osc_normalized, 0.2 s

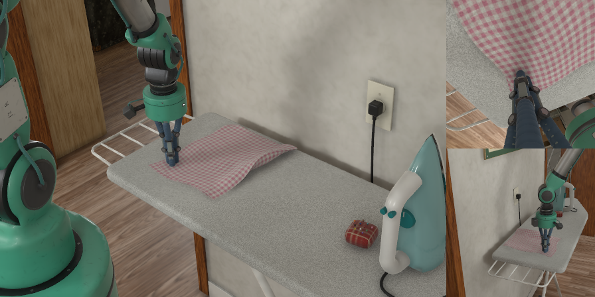R 527 179 893, 0 0 -100, 26 -97 0, 2. Camera -362 -940 1845, 58 61 -55, 70 -71 -6

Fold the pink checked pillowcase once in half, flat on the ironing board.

[-0.022, 0.016, -0.003, 0.000, 0.000, 0.000, 1.00]
